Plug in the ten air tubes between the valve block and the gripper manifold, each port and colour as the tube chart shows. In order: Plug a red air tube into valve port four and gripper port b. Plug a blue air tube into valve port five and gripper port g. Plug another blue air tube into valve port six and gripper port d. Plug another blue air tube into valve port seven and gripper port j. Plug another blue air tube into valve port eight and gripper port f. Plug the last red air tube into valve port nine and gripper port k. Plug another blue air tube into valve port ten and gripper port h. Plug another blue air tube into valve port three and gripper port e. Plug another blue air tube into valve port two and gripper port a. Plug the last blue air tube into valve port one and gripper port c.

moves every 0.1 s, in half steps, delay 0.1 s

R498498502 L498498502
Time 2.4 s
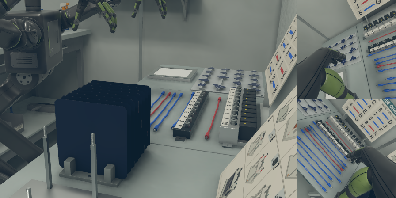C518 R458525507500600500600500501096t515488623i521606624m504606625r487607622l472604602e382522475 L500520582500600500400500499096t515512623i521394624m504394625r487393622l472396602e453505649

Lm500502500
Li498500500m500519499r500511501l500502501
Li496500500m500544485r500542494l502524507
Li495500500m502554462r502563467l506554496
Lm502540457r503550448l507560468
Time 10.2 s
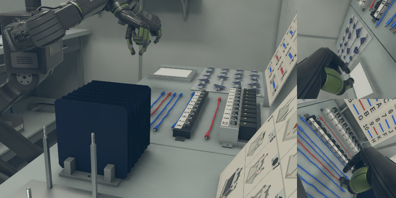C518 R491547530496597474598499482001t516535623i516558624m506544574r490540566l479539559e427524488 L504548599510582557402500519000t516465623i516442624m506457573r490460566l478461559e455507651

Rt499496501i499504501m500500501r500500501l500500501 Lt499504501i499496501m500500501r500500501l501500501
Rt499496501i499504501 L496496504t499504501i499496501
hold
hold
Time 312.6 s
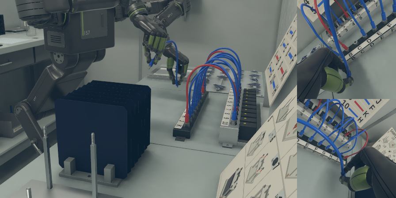C518 R506549510495600492586500449000t515537624i516558626m506545563r490543556l478542550e417509495 L529579561499600490406502534000t515464624i516444625m507455562r490458556l478458551e536507644

R524502541533502478500 L519456523472498509500
R524504541533502478500 L519456521472498509500
R524504541533500480500 L517454521473498511500
R522504541533500480500 L517456523473498511500
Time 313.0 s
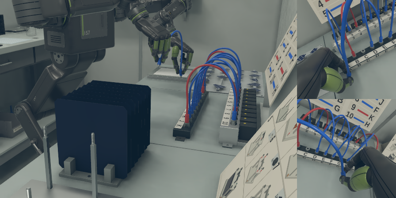C518 R513550521512597520585500448000t515537624i516558626m506545563r490543556l478542550e415515494 L534568565491594467405502532000t515464624i516444625m507455562r490458556l478458551e538507661

R522506541533500478500 L519456523472498509500
R524506543533500478500 L517456521472498509500
R524506541533502480500t502513495i502488496 L517458521472498509500e493508566
R522504539531502480500t502512496i502489497 L517460519472498507500e491508561
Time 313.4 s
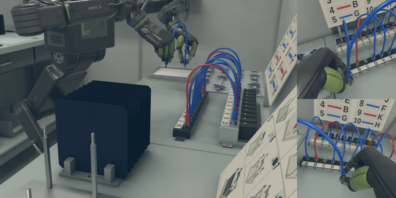C518 R519552530526586543585500447000t515537624i516558626m506545563r490543556l478542550e414522493 L538558569485584448405501530000t515464624i516444625m507455562r490458556l478458551e537510676

R515504529523500485500 L511470515480498507500
R509504520516500491500t501511496 L507480512488498505500
R504500510508500496500t501510497 L502488504492500502500
hold
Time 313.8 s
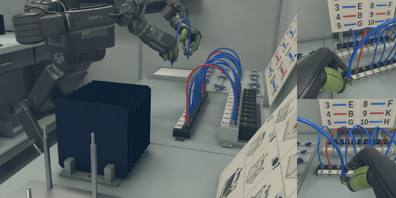C518 R521552535533578553585500447000t516537624i516558626m506545563r490543556l478542550e414526493 L540553571483578440404501529000t515464624i516444625m507455562r490458556l478458551e536511683

R498498500500500498500 L498498500500500500500
hold
L498498502
L500498502
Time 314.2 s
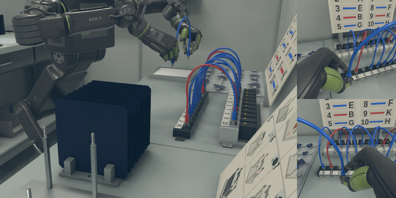C518 R522552535533578553585500447000t516537624i516558626m506545563r490543556l478542550e414526493 L540553571482577439404501529000t515464624i516444625m507455562r490458556l478458551e536511683

R502502504500506500500 L508500498
R506506506498512500500 L520504495500498500500
R514514507498522500500 L540510490
R520520509498530500500 L553512485500498500500
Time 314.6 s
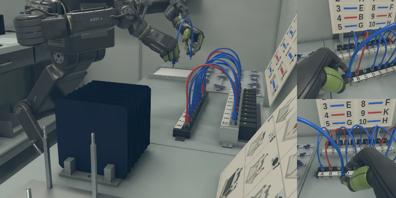C518 R524554536538578549580499440000t516537624i516558626m506545563r490543556l478542550e416527494 L544555569483577439404501528000t515464624i516444625m507455562r490458556l478458551e536512682

R525522511498536500500e541512510 L561512483498496500500e505504480
R525522511498538498500t502512496i502487495e551512516 L563514483498496500500e507504478
R525520513498538498500 L563512483500496500500e505502478
R525522513498538498500t501512496 L563514481500496500500e507508470
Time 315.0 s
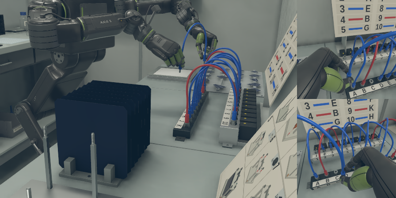C518 R530559537551578536560498420000t516537624i516558626m506545563r490543556l478542550e426530497 L559558565484577439403500526000t515464624i516444625m507455562r490458556l478458551e537513678

R525522511496536498500t501511496i501489496 L561512477498496500500e506508466
R526520509496536498500t501513495i502487495 L559514475498496500500e506506462
R528522509498538500500t501512496i502488496 L557516471500496500500
R528518507498538500500t501514495i502485495 L554514467500496500500
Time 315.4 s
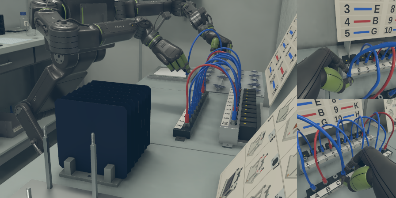C518 R537564539559578519536496407000t516537624i516558626m506545563r490543556l478542550e440534505 L572562559485577438403500523000t515464624i516444625m507455562r490458556l478458551e538514670

R528520507498538500500t501511497i501489497 L554514465
R530518505496536498500t501512496i502488496 L552514465498496498500
R530518503496534498500t501511497 L543516470
R528520503498532498500e551508550 L529518477500496500500e500510458
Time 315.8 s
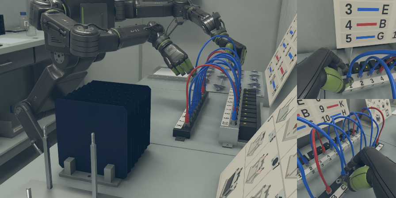C518 R545570539563578499507494400000t516537624i516558626m506545563r490543556l478542550e452538515 L585567551486576437402500521000t515464624i516444625m507455562r490458556l478458551e539517659

R520526501498522500500 L515520483e498506464
R514526499498514500500i502489496 L505520488e499514476
R508522498 L500516492e499516484
R504516500 L498510496e500510490
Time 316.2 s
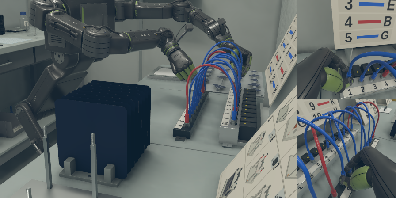C518 R548575538562578493497493400000t516537624i516558626m506545563r490543556l478542550e458540522 L587571549487576437402500520000t515464624i516444625m507455562r490458556l478458551e539519654

R500508500
R498500500
hold
hold
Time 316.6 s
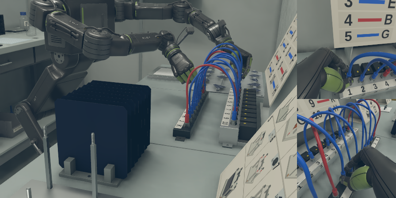C518 R548576538562578493498493400000t516537624i516558626m506545563r490543556l478542550e458541522 L587571549487576437402500520000t515464624i516444625m507455562r490458556l478458551e539520654

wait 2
R498496498 L496496498
hold
R496496498
hold
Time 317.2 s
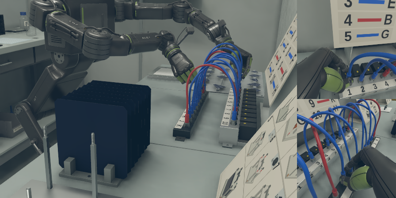C518 R548576538562578493498493400000t516537624i516558626m506545563r490543556l478542550e458540522 L587571549487576437402500520000t515464624i516444625m507455562r490458556l478458551e539520654

hold
hold
hold
Lt504482494i503516494r500499499
hold
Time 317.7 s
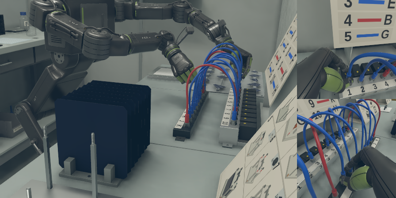C518 R548576538562578493498493400000t516537624i516558626m506545563r490543556l478542550e458540522 L587571549487576437402500520000t515464624i517444626m507455562r490458556l478458551e539520654

R498500500 L496500498
R500506500500500498500 L496506496500500498500
R500512500 L496510498t502484494i501518493
R498512500 L496512498
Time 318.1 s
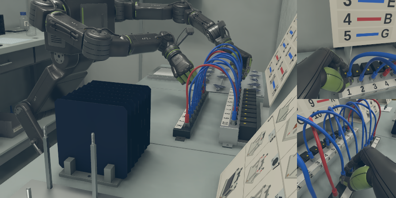C518 R548578538563578493497493400000t516537624i516558626m506545563r490543556l478542550e458541522 L586573548487577437402500520000t516463624i518443626m507455562r490457556l478458551e538521653

R496510500 L496510500
R496510500 L496508500
R498506498 L496506500
L496506500502500500500
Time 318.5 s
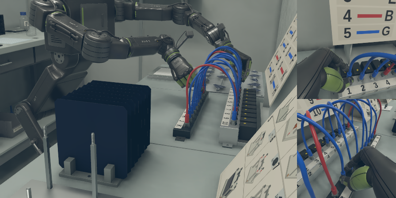C518 R548580538563577493497493400000t516537624i516558626m506545563r490543556l478542550e457543522 L586575548487576437402501520000t516464624i518444626m507455562r490457556l478458551e538522653

R498500500
hold
Rt501512496i502488496
Rt501516494i502484494 L496500500
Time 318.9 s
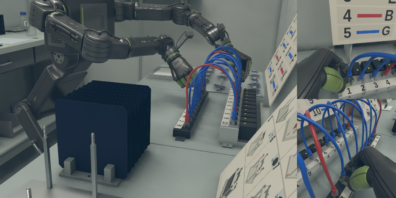C518 R548580538563577493497493400000t516537624i516558626m506545563r490543556l478542550e457543522 L586575548487577437402501520000t516464624i518444626m507455562r490457556l478458551e538522653

Rt502518493i503482493 L496494500
Rt502520492i504480492 L498488500
Rt502521491i504478491 L498482500t503483494
Rt501519492i501479491 L496482500
